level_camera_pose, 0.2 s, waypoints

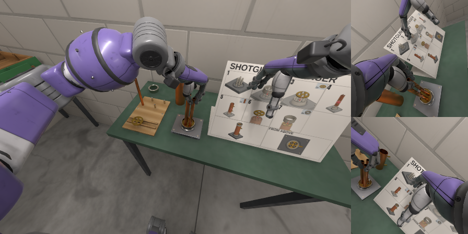R 240 219 256, 0 100 0, 3 0 100, 96, tips 15 -12 123, 21 106 124, 4 106 125, -13 107 122. L 63 270 305, 7 100 7, -88 9 -47, 3, tips 15 -37 124, 24 -52 125, 6 -56 125, -10 -44 56. Head 17 50. Camera 451, 0 76 65, 100 0 0
R560555314500600500503500600096t500500500i500500500m500500500r500500500 L516567326507600507412509453003t500500500i500500500m500500500r500500500 E500500

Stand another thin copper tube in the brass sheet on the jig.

L516568326507600507412509453013t500507500i500491500m500494500r500501502 E500499
